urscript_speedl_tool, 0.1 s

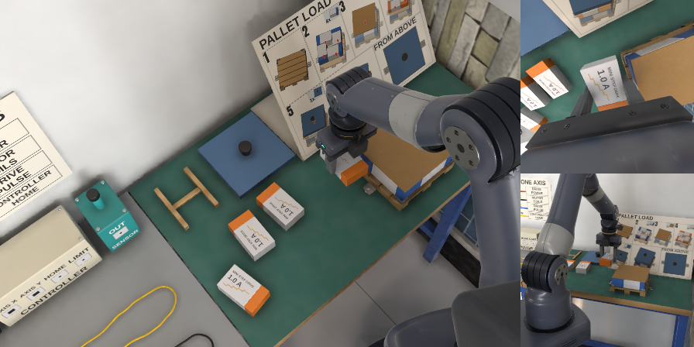R 96 1012 594, 0 100 0, 84 0 55, 53. Camera 1108, -6 87 49, 100 7 0

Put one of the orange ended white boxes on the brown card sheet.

speedl(in_tool([-0.075, 0.219, -0.030, 0.01, -0.03, -0.11]), a=5)
rq_move(155)
